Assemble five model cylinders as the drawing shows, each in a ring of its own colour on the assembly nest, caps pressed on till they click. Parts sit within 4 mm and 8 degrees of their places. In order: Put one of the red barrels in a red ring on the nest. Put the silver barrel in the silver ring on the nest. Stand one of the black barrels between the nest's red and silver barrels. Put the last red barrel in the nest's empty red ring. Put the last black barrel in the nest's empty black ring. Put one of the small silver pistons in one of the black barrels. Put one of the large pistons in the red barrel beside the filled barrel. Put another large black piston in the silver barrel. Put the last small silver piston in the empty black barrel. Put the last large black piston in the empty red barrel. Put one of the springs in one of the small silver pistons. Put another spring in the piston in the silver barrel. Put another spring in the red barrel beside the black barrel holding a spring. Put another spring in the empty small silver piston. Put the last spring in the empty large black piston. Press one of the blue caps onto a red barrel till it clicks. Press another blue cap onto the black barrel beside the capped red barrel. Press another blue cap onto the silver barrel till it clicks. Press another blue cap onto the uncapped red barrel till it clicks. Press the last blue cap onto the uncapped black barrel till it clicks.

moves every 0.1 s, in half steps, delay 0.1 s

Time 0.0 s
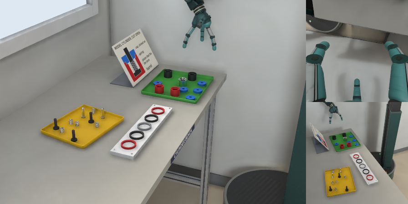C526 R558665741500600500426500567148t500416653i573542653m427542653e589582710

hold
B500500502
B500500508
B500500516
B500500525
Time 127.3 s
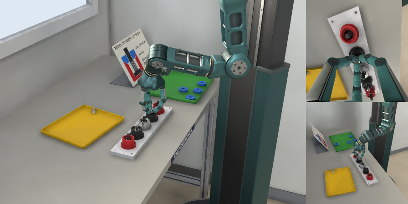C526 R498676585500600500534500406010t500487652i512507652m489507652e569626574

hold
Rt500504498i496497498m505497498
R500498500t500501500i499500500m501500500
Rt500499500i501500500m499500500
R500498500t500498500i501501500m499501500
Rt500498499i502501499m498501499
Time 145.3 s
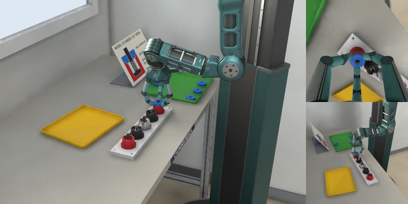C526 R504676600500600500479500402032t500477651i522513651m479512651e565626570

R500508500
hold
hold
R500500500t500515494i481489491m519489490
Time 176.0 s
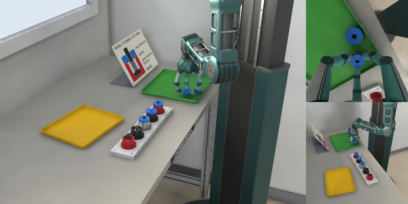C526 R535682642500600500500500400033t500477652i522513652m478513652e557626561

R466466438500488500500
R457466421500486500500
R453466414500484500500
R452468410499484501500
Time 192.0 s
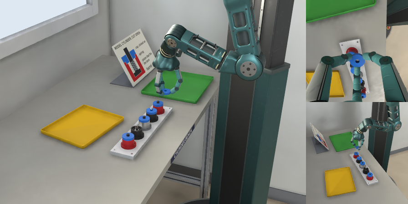C526 R510664599500600501545501410033t500477652i522512652m478513652e579623565

R450502414497478500500
R457502427497470500500
R466502441497464500500
R472504449499462501500
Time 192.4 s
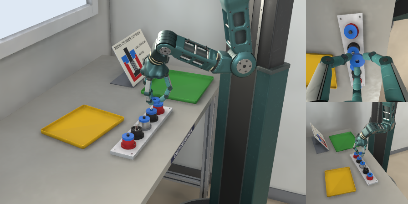C526 R500664581500600501557500418033t500477652i522512652m478513652e573625575

R472504449499462501500
R469506444497464500500
R464506436497464500500
R462508431500468500500
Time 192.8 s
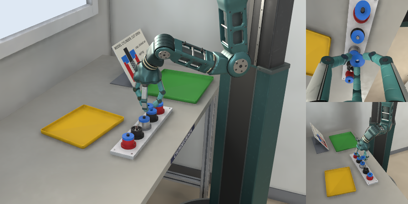C526 R494665570500600500577500436033t500477652i522512652m478513652e568626577

R462510431500472500500
R470514445499480501500
R480516463499486501500
R491510483
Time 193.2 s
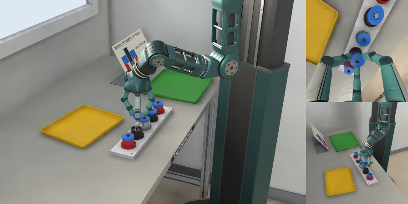C526 R486667557500600501588500453033t500477652i522512652m478513652e559627575

R497502494
hold
hold
R500510500
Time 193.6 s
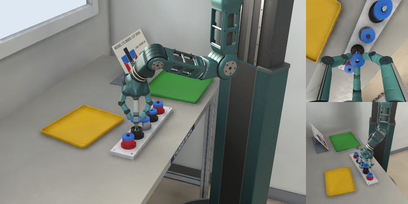C526 R485668555500600500589500455033t500477652i522512652m478513652e558627575

R500520500
R501526501
R501526501
R500526500
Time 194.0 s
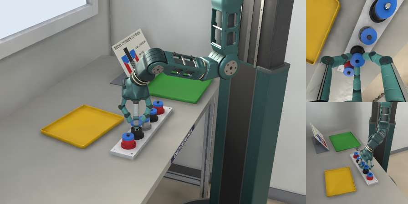C526 R485672555500600500589500455033t500477652i522512652m478513652e559627575

R500522500
R500512500
hold
hold
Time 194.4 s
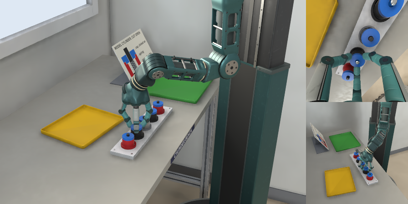C526 R485676555500600500589500455033t500477652i522512652m478513652e560627576

R500512500
R500520500
R500522500
R500524500
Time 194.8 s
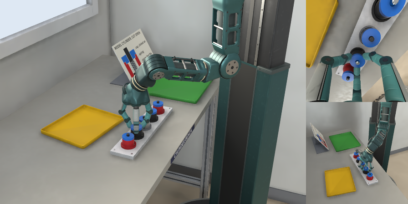C526 R485677555499600500589501455032t500477652i522512652m478513651e560627576

hold
hold
R500512500
R501502501
R500496500500500497500
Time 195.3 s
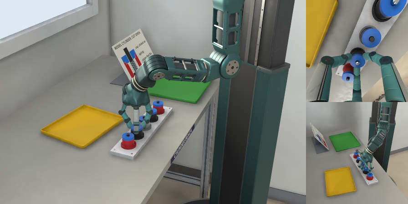C526 R485677555499600500589501455032t500477652i522513652m478513651e560627576

R500492500
hold
hold
hold
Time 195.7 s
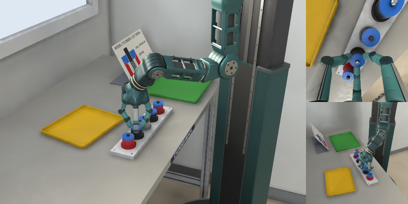C526 R485676555500600500589500455033t500477652i522513652m478513652e560627575

hold
R500504500
R500508500
R500508500
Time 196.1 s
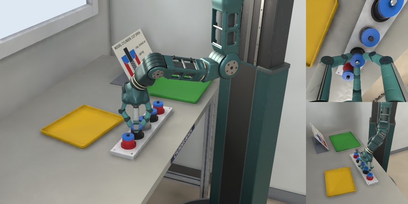C526 R485676555500600500589500455033t500477652i522513652m478513652e560627575

hold
R500502500
hold
Rt500516493i480488490m520489490
Rt500505498i493496497m507496497
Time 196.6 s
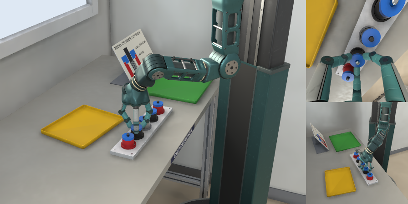C526 R485677555500600500589500455033t500477652i522513652m478513652e560627576

R500500500t500499500i501500500m499500500
Rt500499500
R500500500t500498500i501501500m499501500
Rt500498500i501501500m499501500
Rt500494500i504503500m495503500
Rt500494500i505503500m495503500
Rt500495500i504502500
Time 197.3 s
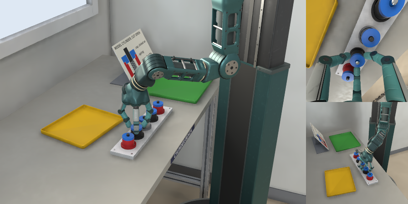C526 R485677555500600500589500455043t500471652i526515652m474515652e560627576

R500496500m499501500
R500480500
R500462503
R499450518
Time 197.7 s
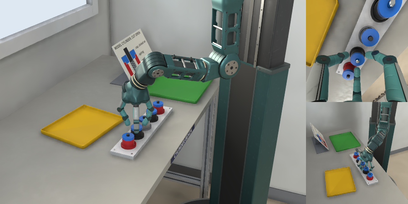C526 R485674555500600500589500455049t500468652i528516652m471517652e560627575

R499446535
R497446551
R499448558
R499460552
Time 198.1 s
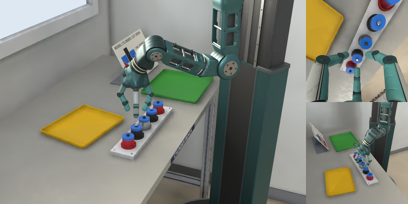C526 R485663563500600500589500455049t500468652i529516652m471517652e560627575

R499474538
R499488521
hold
hold
